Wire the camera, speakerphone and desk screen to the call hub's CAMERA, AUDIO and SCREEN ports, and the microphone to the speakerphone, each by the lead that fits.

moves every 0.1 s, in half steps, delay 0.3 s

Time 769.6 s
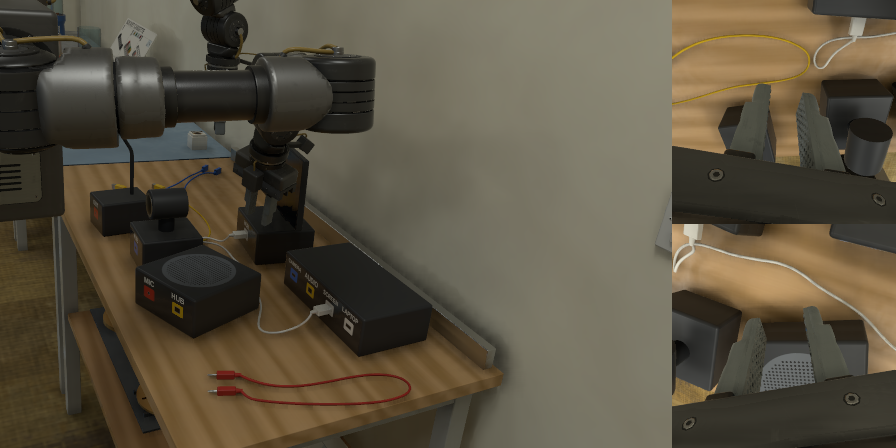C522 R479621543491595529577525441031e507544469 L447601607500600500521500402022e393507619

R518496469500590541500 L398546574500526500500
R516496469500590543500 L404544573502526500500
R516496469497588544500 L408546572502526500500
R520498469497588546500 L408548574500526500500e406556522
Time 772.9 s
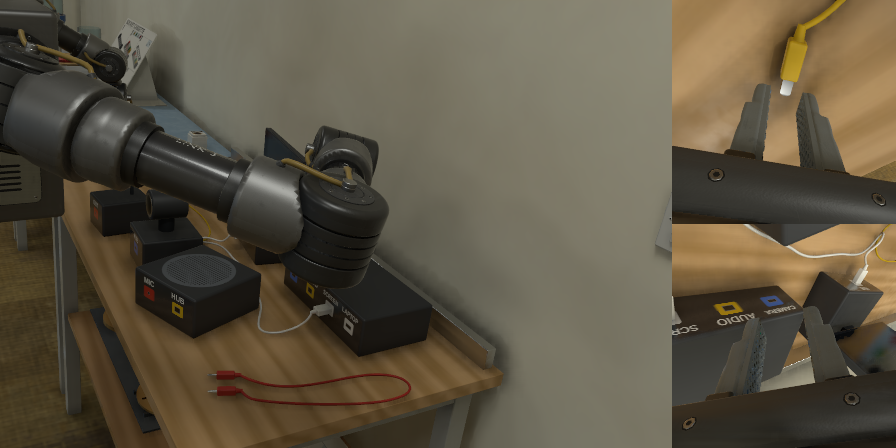C522 R496624519479576561422449537031e508569415 L376655656500600500462500407022e329551639

hold
hold
hold
L500500500500500500478
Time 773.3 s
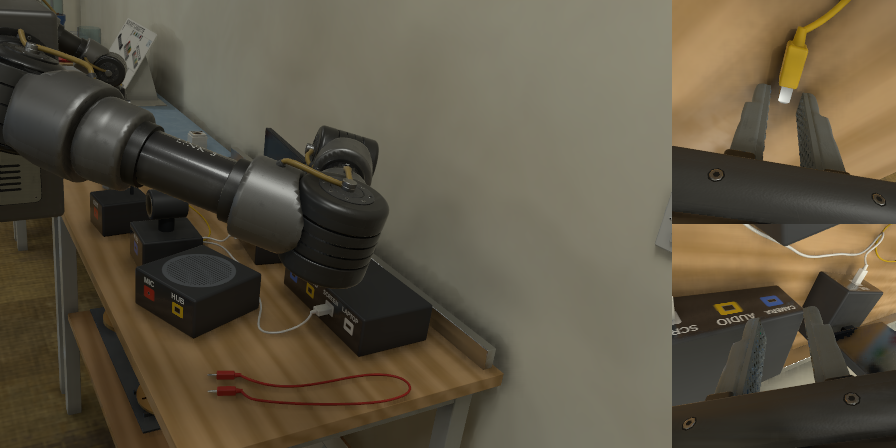C522 R496624519479576561422449537031e508569415 L376657656500600500462500407022e329553639

hold
hold
hold
hold
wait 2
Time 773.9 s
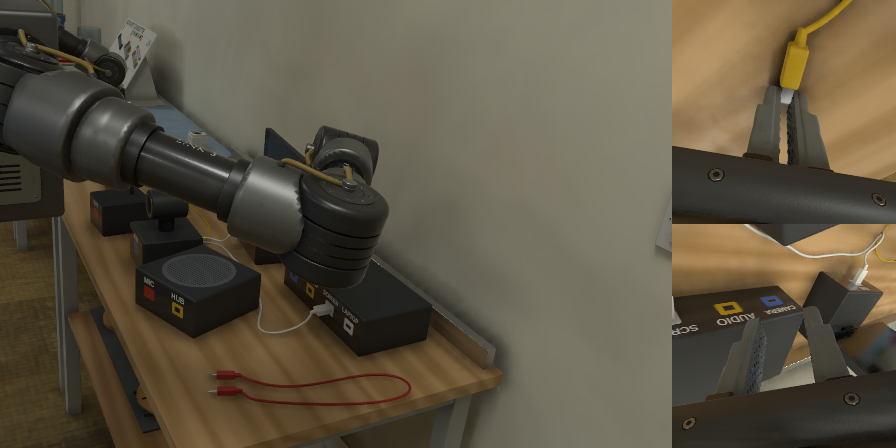C522 R496624519479576561422449537031e508569415 L376658656500600500462500407007e329553639

hold
L501476496500498500500
R502498498 L506452491500494498500
L523432476499480496500
L541424459495466493500
L553422449491454492500
L558426444489446492500
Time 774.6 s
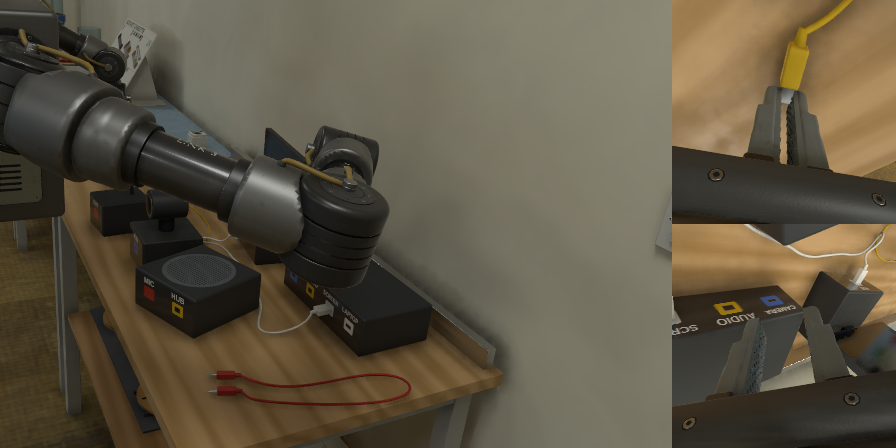C522 R496624519479576561422449537031e508569415 L377653656501600500464500407007e327552638

L558432442489444492500
L559438440487442491500
L559444440485440491500
L559448440484438491500e516480503
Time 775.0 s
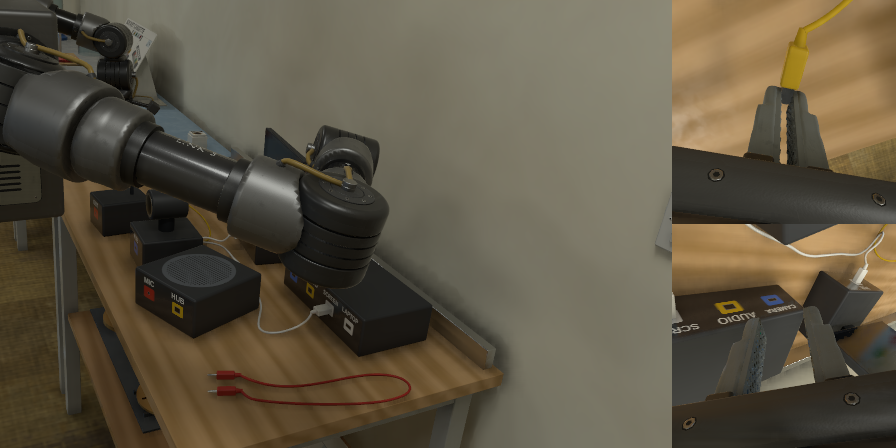C522 R496623519479576561422449537031e508569415 L387637646507600497495497400007e326548638

L559454440482436490500
L559460440479436492500
L559466440477436493500
L559474440475436493500
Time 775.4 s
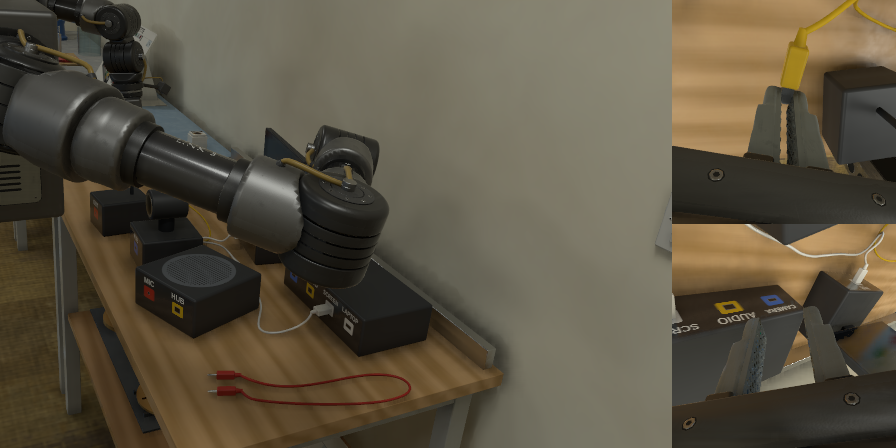C522 R496623519479576561422449537031e508569415 L399625633516598492537487408007e329545639

L561478439475434493500
L563480439473434495500
L561484439470436496500
L559488438468438496500e538496503
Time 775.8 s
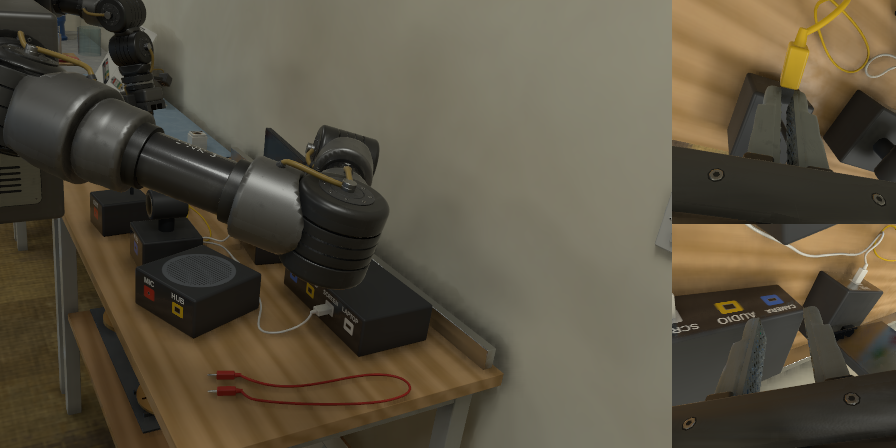C522 R496623519479576561422449537031e508569415 L411617621526596487573472437007e334543640

L559492438468438498500
L559496436466438497500
L559498438464438499500
L557496440462440499500
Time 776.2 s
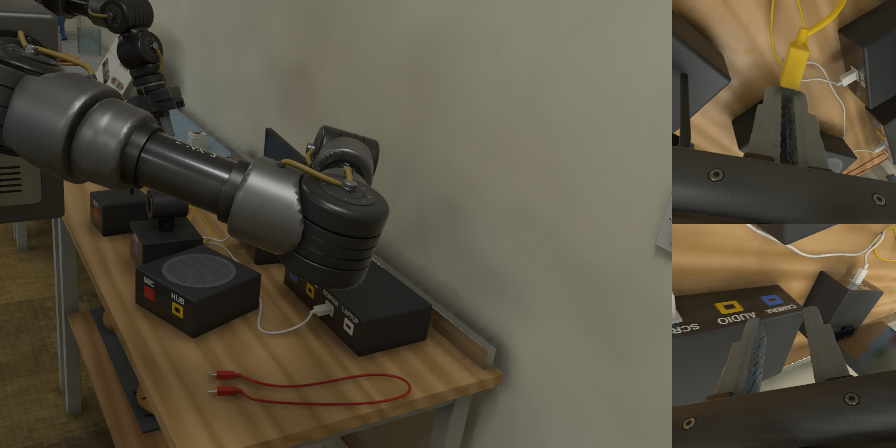C522 R496623519479576561422449537031e508569415 L425614607536592482591461484007e343542641

L558496442459442500500
L561498441459442500500
L563500439457442502500e560512494
L563498437457444502500
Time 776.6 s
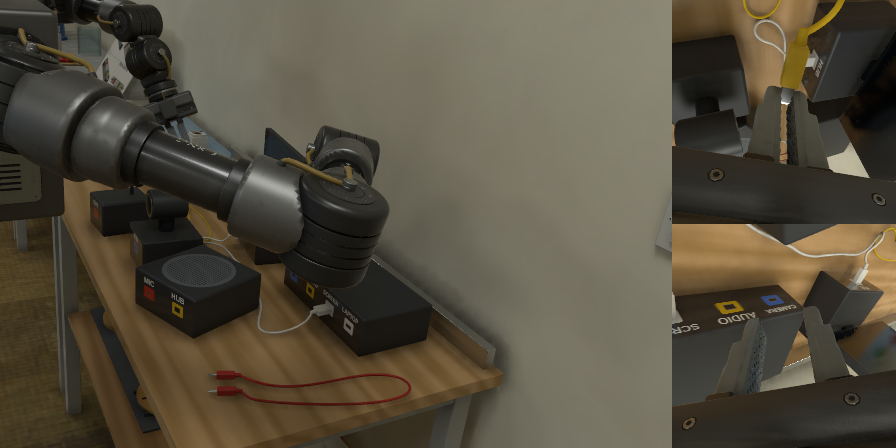C522 R496623519479576561422449537031e508569415 L437613594546586478586463535007e353544641

L561498439455446503500
L561502441452448505500
L561506441452450505500
L561510437452452505500
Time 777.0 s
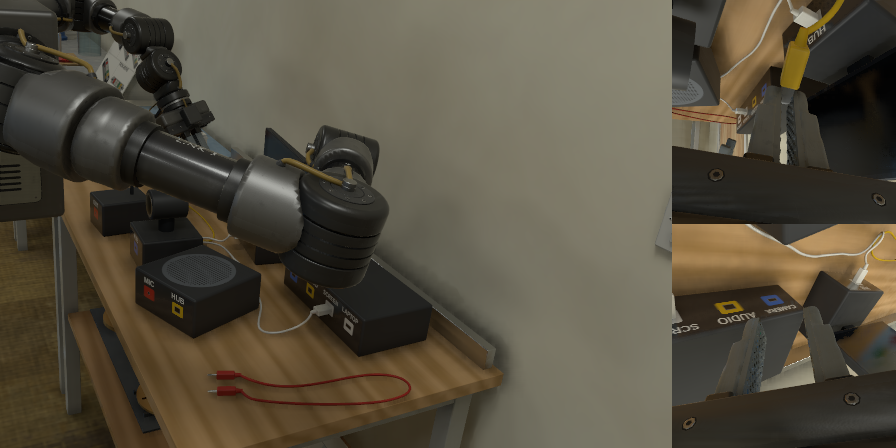C522 R496623519479576561422449537031e508569415 L450613581555579473563482576007e366547640

L564514435452454505500
L564516435452454505500e560548473
L561520437450456506500e557552469
L561524437450460506500e552560465
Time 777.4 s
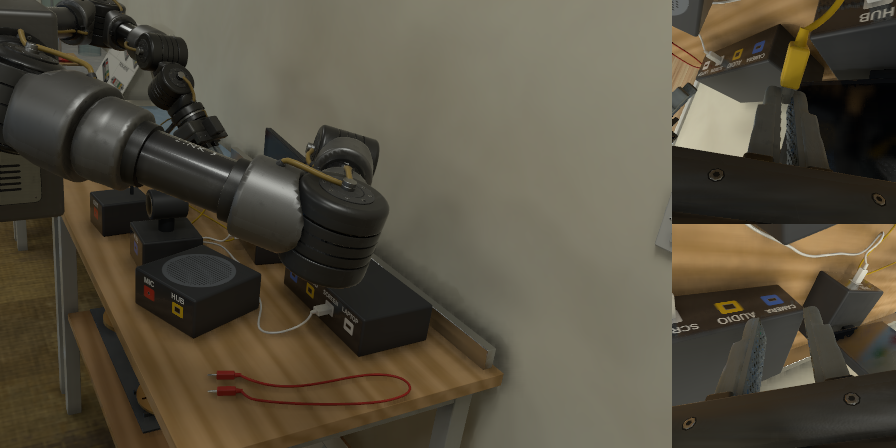C522 R496623519479576561422449537031e508569415 L463614568563571469531514594007e379555636

L561528437452462507500e549570461
L564530433452464507500e548574454
L565534431454468507500e547576448
L564534433456470506500e542574443
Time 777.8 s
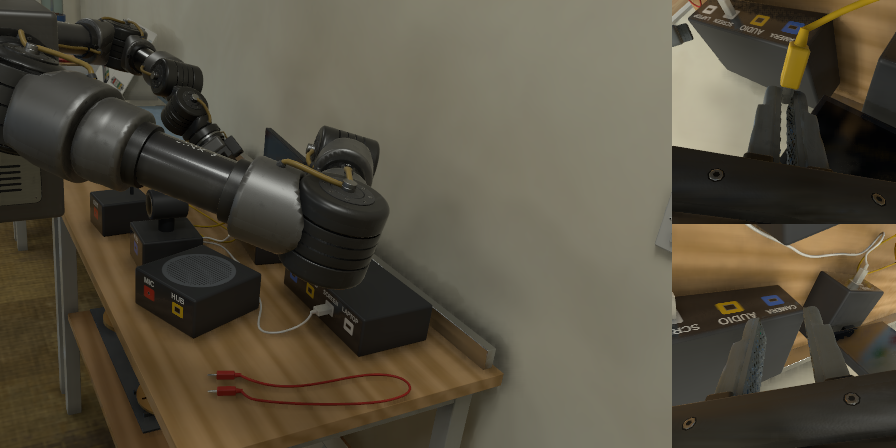C522 R496624519479576561422449537031e508569415 L477618555570563466499548588007e391566630

L556534442464476505500
L546532454473482503500
L533524466481488502500
L523514478487492502500
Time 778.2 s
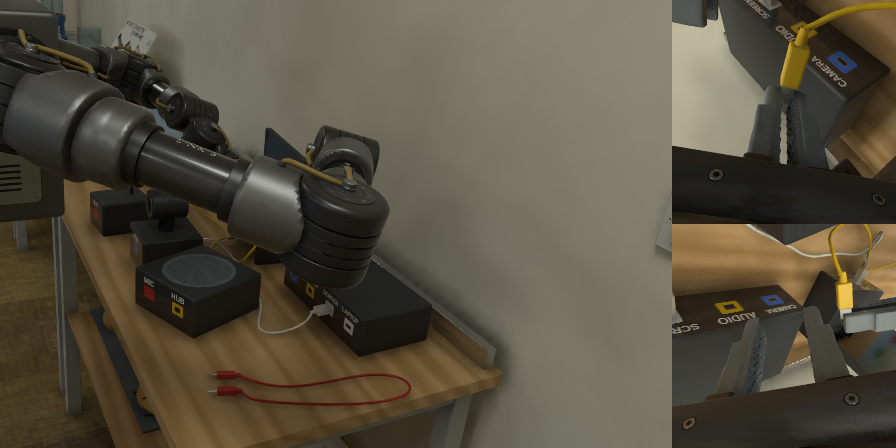C522 R496623519479576561422449537031e508569415 L490625540575555463477574563007e402581619

L509508487
L495502507502502500500
hold
L497502504
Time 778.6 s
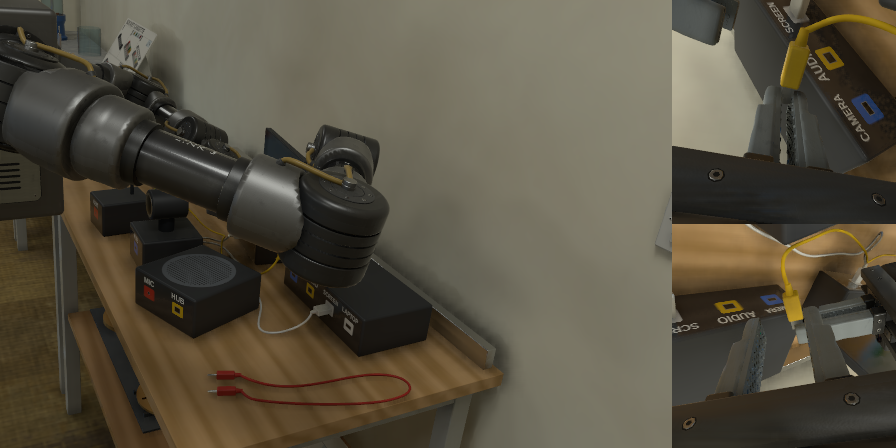C522 R496623518479576562422449537031e508568415 L498629533578551463470582550007e406589611

hold
hold
L502500500e504492501
Le507484504
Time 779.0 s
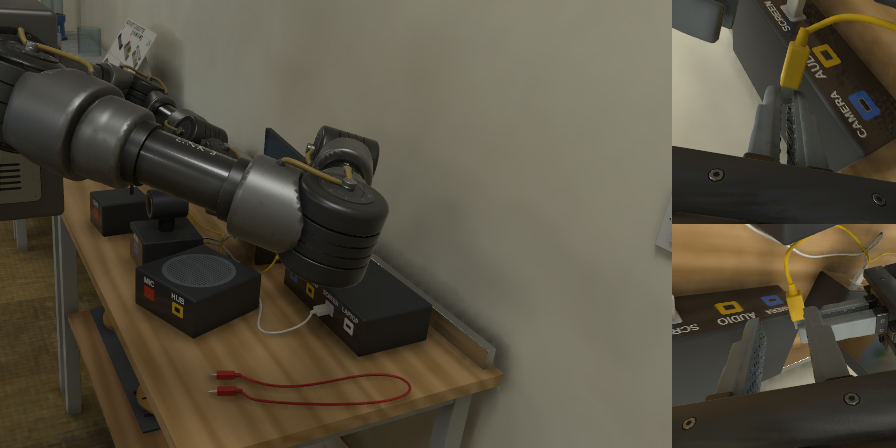C522 R496624519479576561422449537031e508569415 L498629534578551463470581551007e405589612

Le507480505
hold
hold
hold
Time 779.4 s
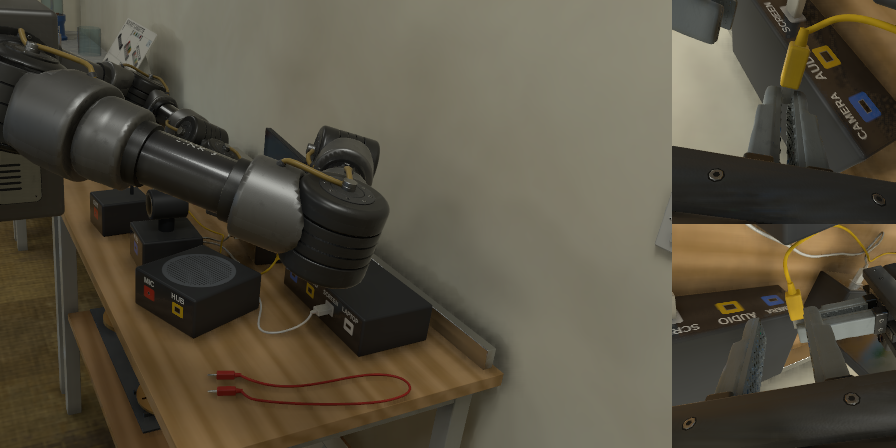C522 R496623519479576561422449537031e508569415 L498629534577551463470581550007e406587612

hold
hold
hold
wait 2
Le511474504
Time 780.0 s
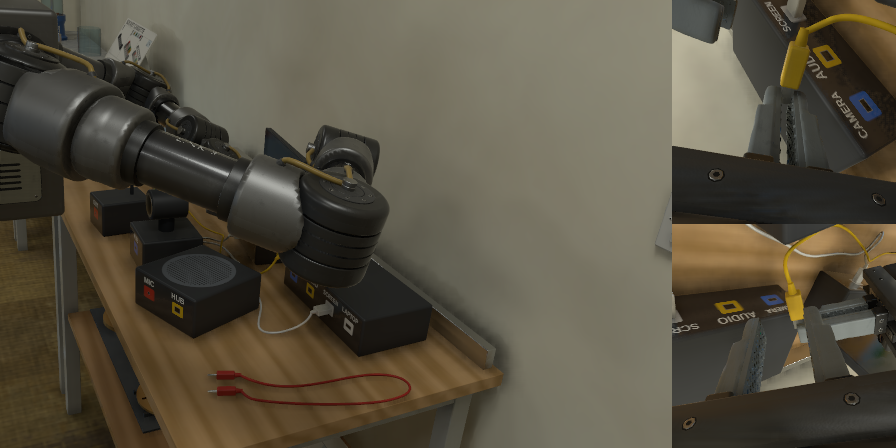C522 R496623519479576561422449537031e508569415 L498629534577551463470581551007e407586612

Le524448505
Le530436504
Le531436500
Le530436494
Le531434490
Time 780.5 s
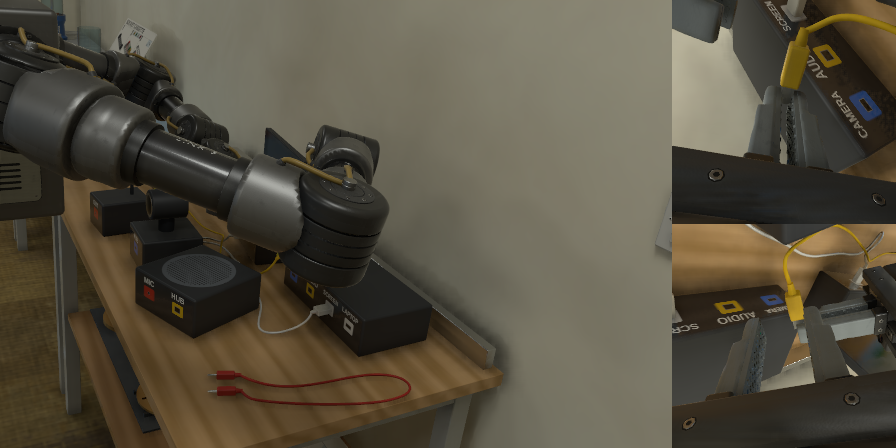C522 R496623519479576561422449537031e508569415 L498629534577551463470581551007e409581613

Le531438486
Le523458488
hold
hold
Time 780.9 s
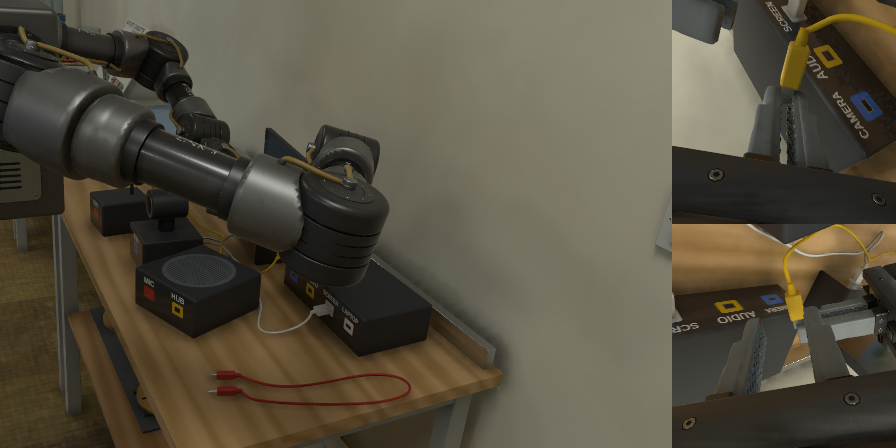C522 R496623519479576561422449537031e508569415 L498629534577551463470581550007e415567612

hold
R497502505
R496508511
R492514521502502498500
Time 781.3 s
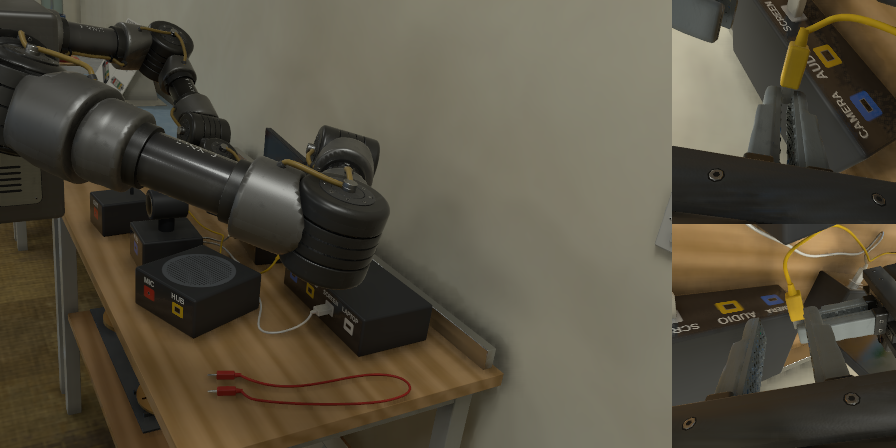C522 R496623519479576561422449537031e508569415 L498629534577551463470581551007e418561610

R488518528503504496500
R486522532503504496500
R486526532503502496500
R491526527
